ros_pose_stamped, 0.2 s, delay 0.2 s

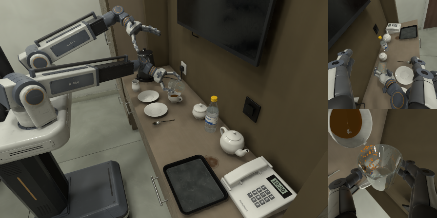R 746 54 151, 71 -52 -48, 67 27 70, 69, tips 0 -47 145, 12 40 147, -12 38 147. L 607 99 427, 43 -77 -47, -87 -23 -43, 126, tips 0 75 145, 12 -74 147, -12 -74 147. Camera 344 -933 760, 25 76 -60, 94 -34 -4
right_pose: {position: {x: 0.7464, y: 0.0541, z: 0.1511}, orientation: {x: 0.601, y: 0.614, z: 0.070, w: 0.507}}
right_gripper: {position: 0.0686}
right_thumb: {thumb_x: 0.0000, thumb_y: -0.0468, thumb_z: 0.1455}
right_index: {index_x: 0.0115, index_y: 0.0398, index_z: 0.1467}
right_middle: {middle_x: -0.0115, middle_y: 0.0380, middle_z: 0.1466}
left_pose: {position: {x: 0.6072, y: 0.0991, z: 0.4270}, orientation: {x: 0.607, y: -0.604, z: 0.497, w: 0.143}}
left_gripper: {position: 0.1261}
left_thumb: {thumb_x: 0.0000, thumb_y: 0.0752, thumb_z: 0.1454}
left_index: {index_x: 0.0115, index_y: -0.0741, index_z: 0.1465}
left_middle: {middle_x: -0.0115, middle_y: -0.0741, middle_z: 0.1465}

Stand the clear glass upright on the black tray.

right_pose: {position: {x: 0.7291, y: -0.0128, z: 0.1574}, orientation: {x: 0.680, y: 0.583, z: 0.165, w: 0.412}}
right_gripper: {position: 0.0534}
right_thumb: {thumb_x: 0.0000, thumb_y: -0.0235, thumb_z: 0.1427}
right_index: {index_x: 0.0115, index_y: 0.0211, index_z: 0.1437}
right_middle: {middle_x: -0.0115, middle_y: 0.0199, middle_z: 0.1436}
left_pose: {position: {x: 0.6071, y: 0.0989, z: 0.4271}, orientation: {x: 0.607, y: -0.604, z: 0.497, w: 0.142}}
